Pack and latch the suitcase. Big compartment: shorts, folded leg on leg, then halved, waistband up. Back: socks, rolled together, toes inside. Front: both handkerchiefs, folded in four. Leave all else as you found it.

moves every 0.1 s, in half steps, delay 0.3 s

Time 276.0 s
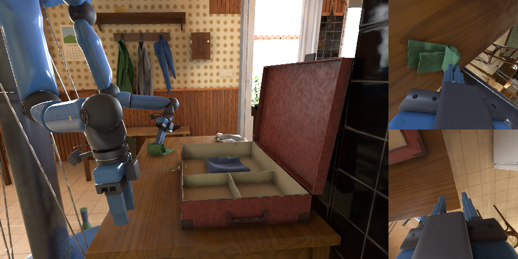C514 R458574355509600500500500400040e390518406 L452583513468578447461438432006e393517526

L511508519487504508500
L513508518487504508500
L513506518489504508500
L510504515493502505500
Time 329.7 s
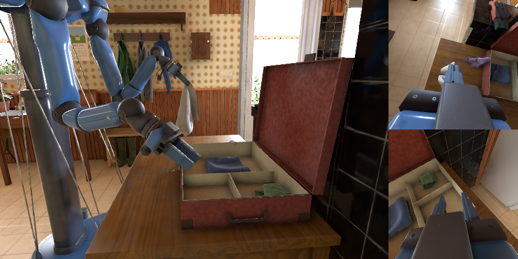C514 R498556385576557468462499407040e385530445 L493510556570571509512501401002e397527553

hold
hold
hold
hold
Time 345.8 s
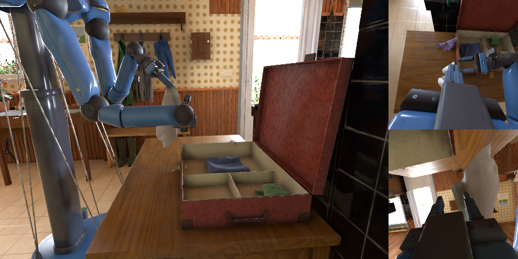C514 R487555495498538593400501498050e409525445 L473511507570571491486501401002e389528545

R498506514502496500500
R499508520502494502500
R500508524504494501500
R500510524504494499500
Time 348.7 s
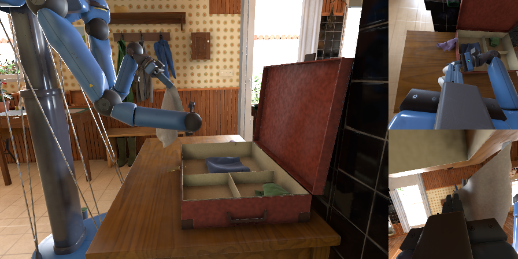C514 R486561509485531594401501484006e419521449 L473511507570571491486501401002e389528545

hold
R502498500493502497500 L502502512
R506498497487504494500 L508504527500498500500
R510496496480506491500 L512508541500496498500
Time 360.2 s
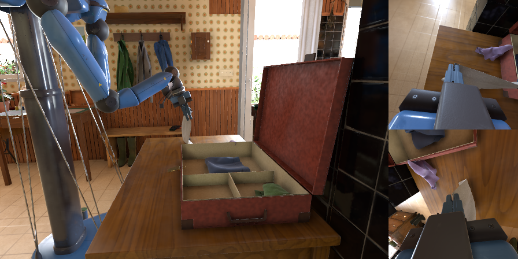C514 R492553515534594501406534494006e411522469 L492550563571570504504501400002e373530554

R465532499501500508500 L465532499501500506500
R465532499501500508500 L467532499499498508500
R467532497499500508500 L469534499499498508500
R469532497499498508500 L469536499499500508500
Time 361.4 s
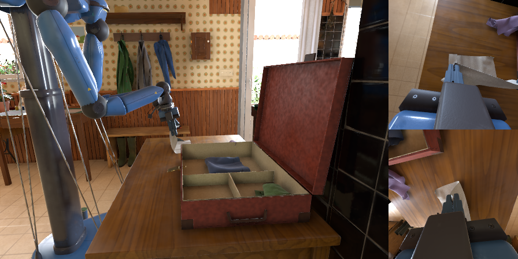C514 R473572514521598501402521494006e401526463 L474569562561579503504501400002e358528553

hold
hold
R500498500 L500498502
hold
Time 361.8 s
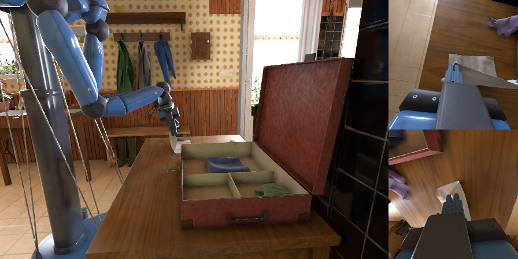C514 R473572514521598501402521494006e401526463 L474569562561579503504501400002e358528553

hold
L500500500
hold
hold
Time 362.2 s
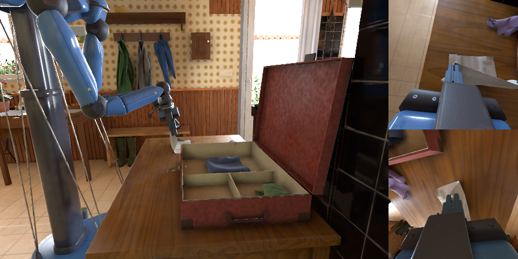C514 R473572514521598501402521494006e401526463 L474569562561579503504501400002e358528552

hold
hold
hold
hold
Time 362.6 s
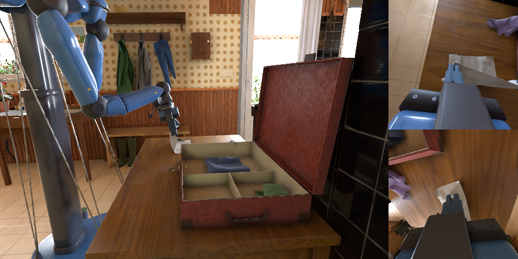C514 R473572514521598501402521494006e401526463 L474569562562579503504501400002e358528552

hold
hold
hold
hold
hold
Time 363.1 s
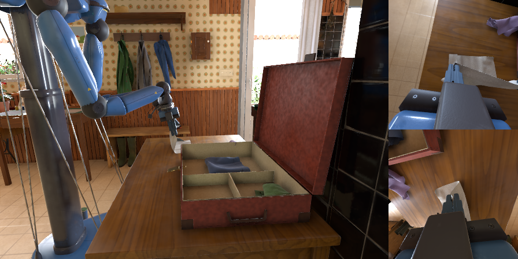C514 R473572514521598501402521494006e401526463 L474569562561579503504501400002e358528552

hold
hold
hold
hold
hold
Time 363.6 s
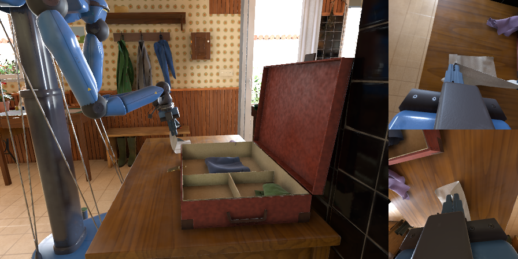C514 R473572514521598501402521494006e401526463 L474569562561579503504501400002e358528552

hold
hold
hold
hold
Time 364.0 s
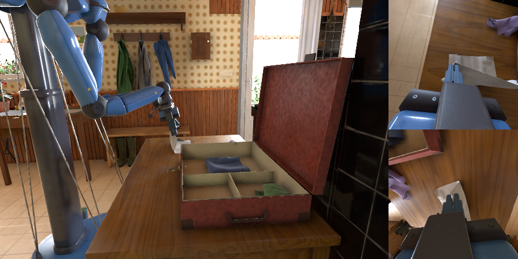C514 R473572514521598501402521494006e401526463 L474569562561579503504501400002e358528552

hold
hold
hold
hold
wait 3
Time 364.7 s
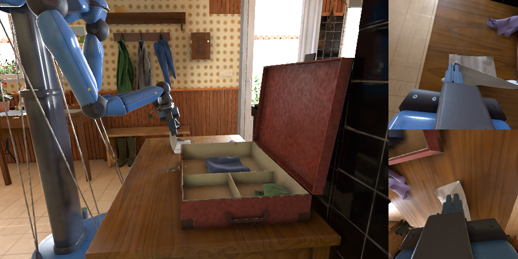C514 R473572514521598501402521494006e401526463 L474569562561579503504501400002e358528552

hold
hold
hold
hold
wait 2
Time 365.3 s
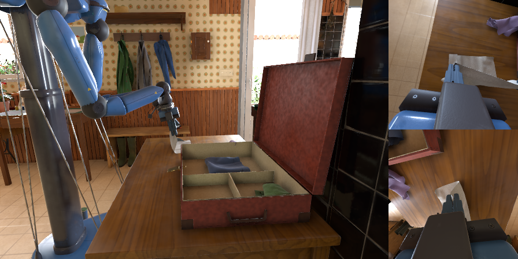C514 R473572514521598501402521494006e401526463 L474569562561579503504501400002e358528552

hold
hold
hold
hold
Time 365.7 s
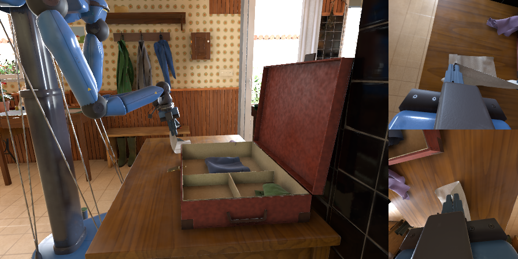C514 R473572514521598501402521494006e401526463 L474569562561579503504501400002e358528552

hold
hold
hold
hold
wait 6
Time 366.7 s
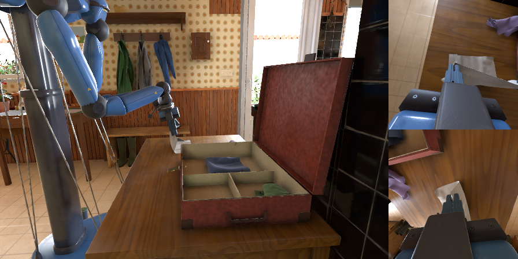C514 R473572514521598501402521494006e401526463 L474569562561579503504501400002e358528552

hold
hold
hold
hold
hold
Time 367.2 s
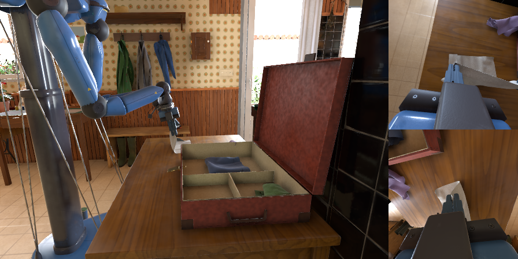C514 R473572514521598501402521494006e401526463 L474569562561579503504501400002e358528552

hold
hold
hold
hold
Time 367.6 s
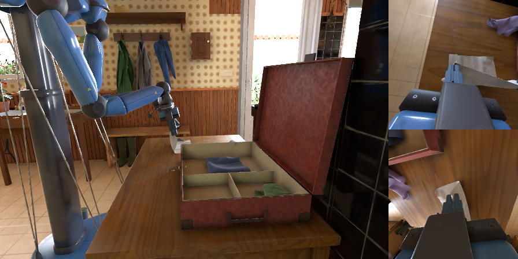C514 R473572514521598501402521494006e401526463 L474569562561579503504501400002e358528552

hold
hold
hold
hold
hold
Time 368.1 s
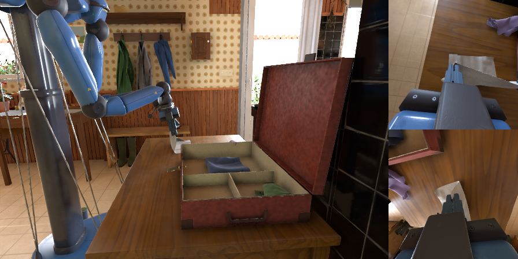C514 R473572514521598501402521494006e401526463 L474569562561579503504501400002e358528552

hold
hold
hold
hold
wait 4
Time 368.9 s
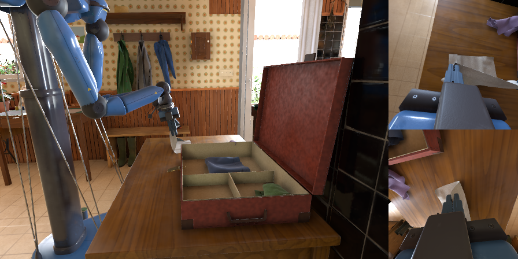C514 R473572514521598501402521494006e401526463 L474569562561579503504501400002e358528552

hold
hold
hold
hold
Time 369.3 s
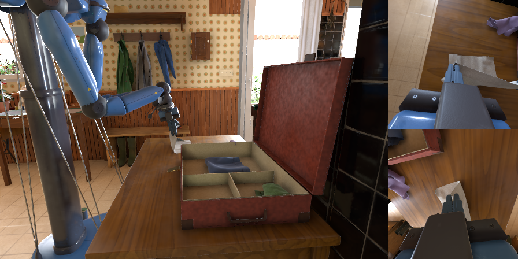C514 R473572514521598501402521494006e401526463 L474569562561579503504501400002e358528552

hold
hold
hold
hold
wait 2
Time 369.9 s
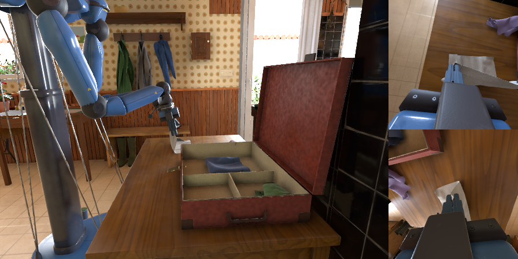C514 R473572514521598501402521494006e401526463 L474569562561579503504501400002e358528552

hold
hold
hold
hold
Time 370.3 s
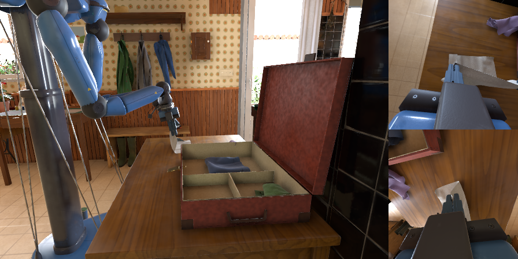C514 R473572514521598501402521494006e401526463 L474569562561579503504501400002e358528552

hold
R490504500 L490504500
R480510499500500498500 L480510501
R471514498499500496500 L472514500
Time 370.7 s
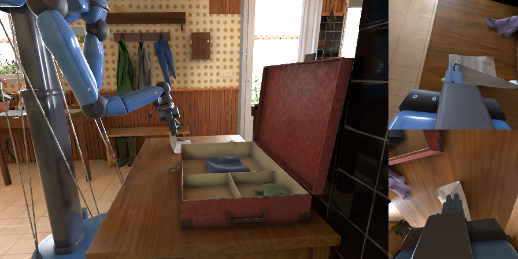C514 R473572514521598501402521494006e401526463 L474569562561579503504501400002e358528552

R465516497501500494500 L465516497
R463518496501500494500 L461518498
R461520498499500496500 L461520498
R463522498499500496500 L465522499
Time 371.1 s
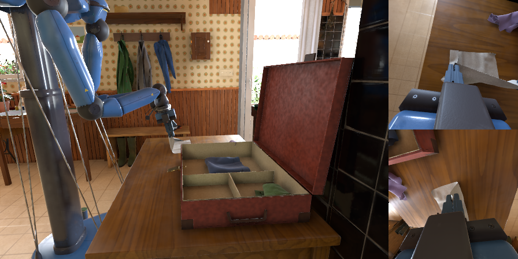C514 R468574514523597501403523494006e397527461 L469571562561579503504501400002e354527552

R467524499501500494500 L466524501
R467524499 L465524499
R465524497501500496500 L467524499
R467524497501500494500 L467526499
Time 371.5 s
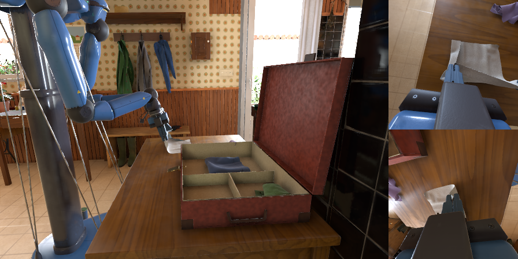C514 R460579513527596501404527494006e390529456 L461576562562579503504501400002e346525551

R467526497499500494500 L467526499500500502500
R467526499499500496500 L467526499501500504500
R469524499501500496500 L470524501501500504500
R475520498501500496500 L476520502501500504500
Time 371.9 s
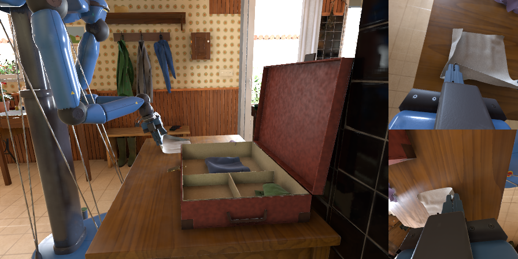C514 R453585513531595502405531494006e385530451 L454582561561579503504501400002e340522550

R484512500 L486512500501500504500
R492506499 L492506499
hold
hold
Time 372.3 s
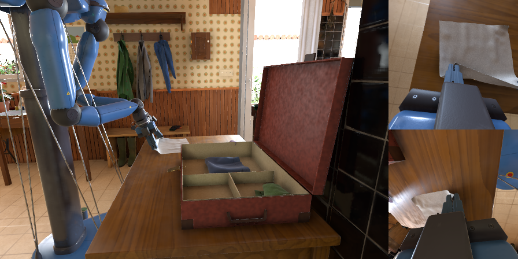C514 R447589513534594502406534494006e381530447 L448586561559581503504501400002e336520549

hold
hold
hold
hold
hold
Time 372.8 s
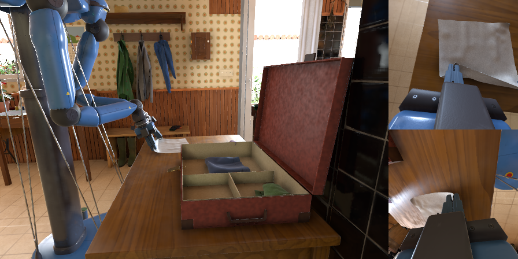C514 R446590513534594502406534494006e381530446 L447587561558581503504501400002e336520549

hold
hold
hold
hold
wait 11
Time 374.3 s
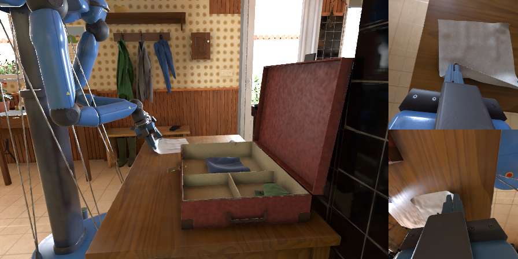C514 R446590513534594502406534494006e381530446 L447587561558581503504501400002e336520549

hold
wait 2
R507490503498494502500 L503490504500496498500
R513476506499488506500 L507478507500494498500
R520466509499484508500 L512466512500492498500
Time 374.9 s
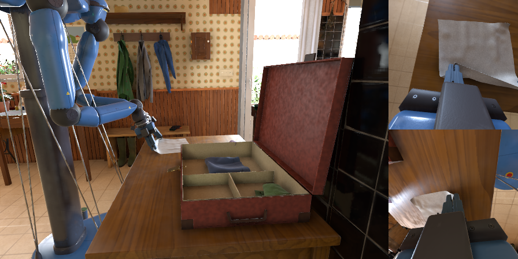C514 R446590513534594502406534494006e381530446 L447587561558581503504501400002e336520549

R524460512500482510500 L517460516499490496500
R530462514498486512500 L520462513501492496500
R536470511498490512500 L526470512502494498500
R542476508498494512500 L532476509
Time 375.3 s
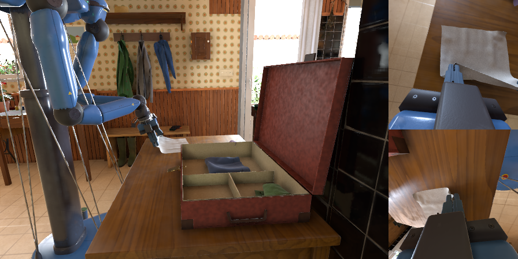C514 R450584514530595504406530485006e383530449 L449581563560580506508501400002e336520549

R544480507498498512500 L534480509
R544482509498500512500 L535482507
R546486509498500510500 L535486507
R546500509498502510500 L538502508500500502500
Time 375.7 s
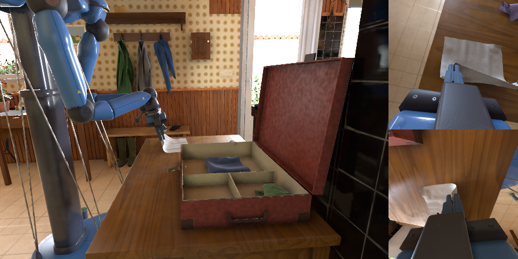C514 R458578517520598504405520478006e390529456 L455575565561579508512501401002e340522549

R546514509498502510500 L540516508
R546520509497500509500 L540522508499500504500
R548522507499500508500 L540522510
R544526507499500508500 L538526508501500504500
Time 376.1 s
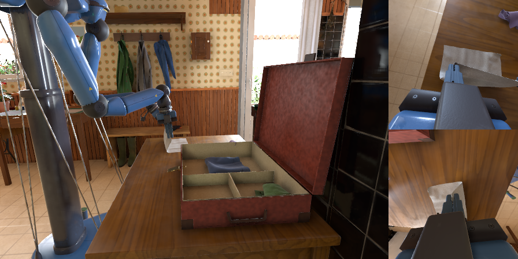C514 R468577519511599502403511479006e401526464 L463574567560580508512501401002e348525550

R542530508499500506500 L535532507501500504500
R538534508499500504500 L535534507499500504500
R535534507499500504500 L536534509499500504500
R527528506499500504500 L527528506
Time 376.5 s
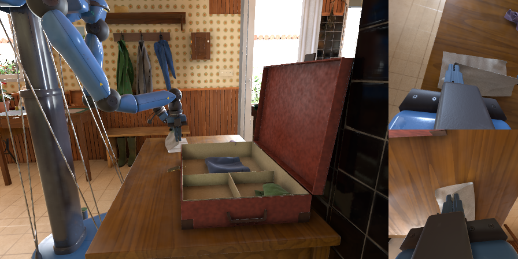C514 R478583521504600501402504479006e412521471 L472580569558581508512501401002e358528551

R519518503 L519520503500500502500
R508508501 L508508501
R500500500502500500500
R498498500
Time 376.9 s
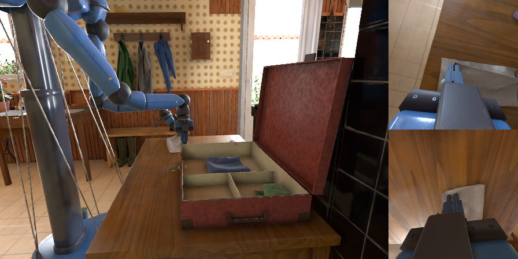C514 R485590522501600499402500479006e421515476 L479587570555583507512501401002e367529553

hold
hold
hold
hold
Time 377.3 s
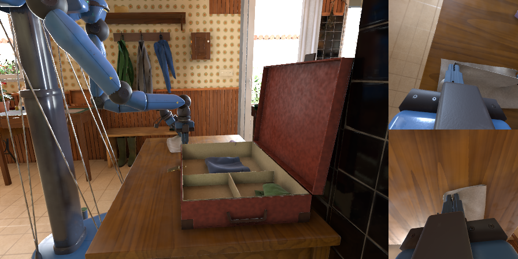C514 R485590522501600500402501479006e423514477 L479587570555583507512501401002e369529553

hold
hold
L500500500
hold
hold
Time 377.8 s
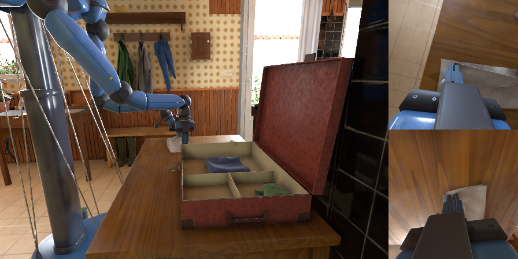C514 R485590522500600500402500479006e423514477 L479587570555583507512501401002e369529553

hold
hold
hold
hold
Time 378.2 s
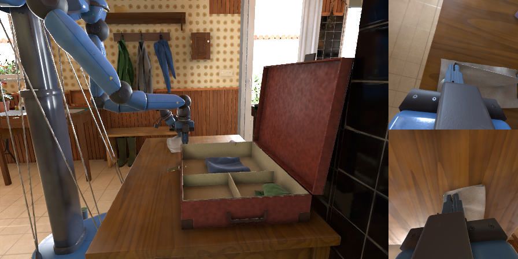C514 R485590522500600500402501479006e423514477 L480587570555583507512501401002e369529553

hold
hold
hold
hold
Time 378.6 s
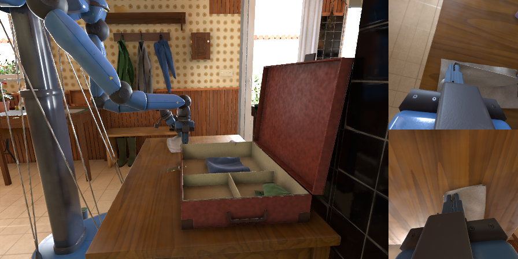C514 R485590522501600500402501479006e423514477 L480587570555583507512501401002e369529553

hold
hold
hold
hold
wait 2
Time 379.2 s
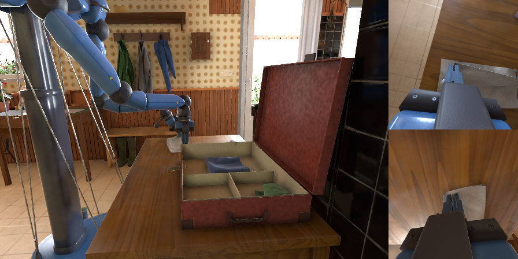C514 R485590522501600500402501479006e423514477 L480587570555583507512501401002e369529553

hold
hold
hold
hold
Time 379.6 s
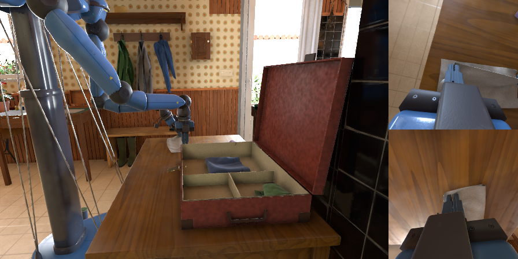C514 R485590522500600500402500479006e423514477 L480587570555583507512501401002e369529553

hold
hold
hold
hold
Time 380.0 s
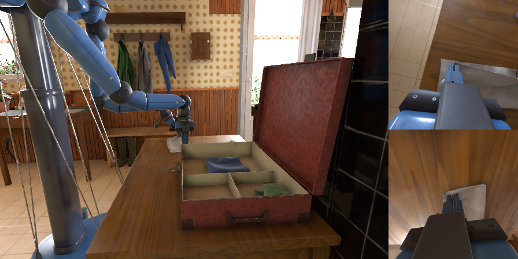C514 R485590522500600500402501479006e423514477 L480587570555583507512501401002e369529553

hold
hold
hold
hold
